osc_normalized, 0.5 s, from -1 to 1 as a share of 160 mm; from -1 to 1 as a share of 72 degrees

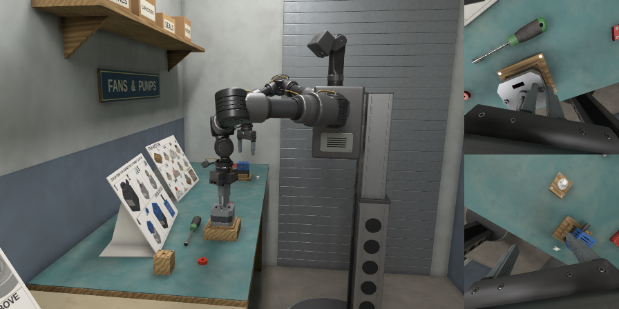R 484 -391 986, 0 0 -100, 78 -62 1, 94. L 451 275 917, 0 -1 -100, -51 -86 1, 17. Base. Camera 144 1563 1344, 21 -96 -19, -98 -21 0

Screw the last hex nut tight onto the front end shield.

[0.000, 0.000, 0.000, 0.000, 0.000, 0.000, -0.71, 0.000, 0.000, 0.000, 0.000, 0.000, -0.047, 1.00, 0.000, 0.000, 0.000]
